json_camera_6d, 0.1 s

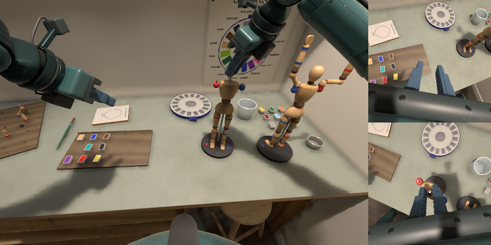R 135 -146 458, -27 46 85, 79 -41 47, 14. L -189 -55 388, 27 20 94, 91 28 -32, 27. Base. Head 0 41. Camera 510, 0 -75 -66
{"right": {"position": [0.135, -0.146, 0.458], "rotation": [-0.559, -0.790, 0.251, 0.785, -0.407, 0.467], "gripper": 0.014}, "left": {"position": [-0.189, -0.055, 0.388], "rotation": [0.323, -0.940, 0.106, 0.907, 0.276, -0.317], "gripper": 0.027}, "base": [0.000, 0.000, 0.000], "head": [-0.002, 0.720]}

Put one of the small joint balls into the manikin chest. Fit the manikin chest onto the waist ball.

{"right": {"position": [0.135, -0.143, 0.460], "rotation": [-0.558, -0.790, 0.252, 0.786, -0.407, 0.466], "gripper": 0.000}, "left": {"position": [-0.189, -0.055, 0.387], "rotation": [0.323, -0.940, 0.106, 0.907, 0.276, -0.317], "gripper": 0.027}, "base": [0.000, 0.000, 0.000], "head": [-0.001, 0.720]}
